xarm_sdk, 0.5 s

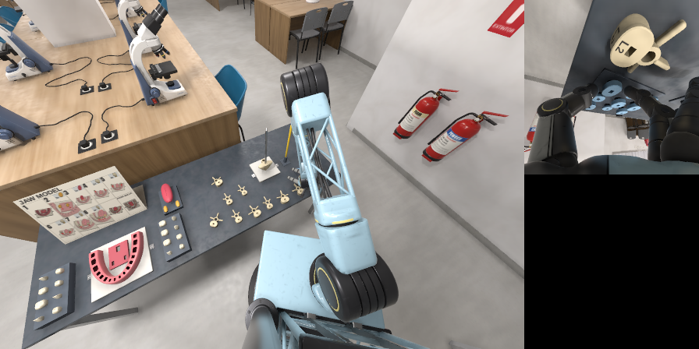R 615 13 32, 49 -17 -86, 38 93 3, 44, tips 0 -35 176, 30 125 157, 0 32 178, -30 125 157. Camera 9 215 998, 54 9 -84, 16 -99 0
arm.set_servo_cartesian([614.9, 12.7, 31.8, 178.1, 31.0, 156.9])
arm.set_gripper_position(245)
arm.move_thumb(0.0, -35.2, 175.6)
arm.move_index(30.3, 124.6, 157.0)
arm.move_middle(0.0, 32.0, 178.0)
arm.move_ring(-30.3, 124.6, 157.0)

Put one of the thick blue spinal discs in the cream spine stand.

arm.set_servo_cartesian([614.8, 12.2, 30.6, 178.0, 31.0, 156.8])
arm.set_gripper_position(168)
arm.move_thumb(0.0, -27.5, 175.6)
arm.move_index(30.3, 125.0, 157.3)
arm.move_middle(0.0, 23.3, 178.0)
arm.move_ring(-30.3, 125.0, 157.3)
